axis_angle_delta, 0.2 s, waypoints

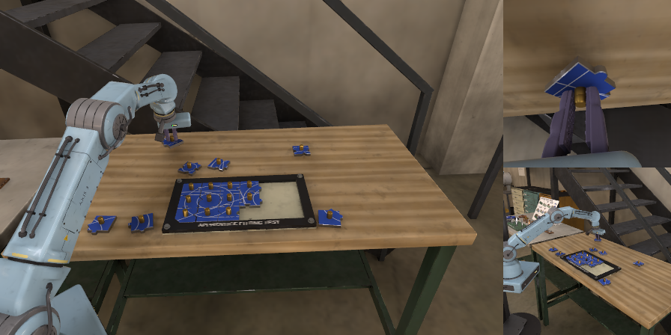R 610 455 64, 12 23 -97, -86 50 2, 13. Base. Camera 178 -485 594, 54 63 -56, 75 -66 -3

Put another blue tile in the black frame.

position: -0.2 -4.4 1.3; rotation: -0.03 0.04 -1.00 4.3; gripper: 0.0
base: 0.0 0.0 0.0
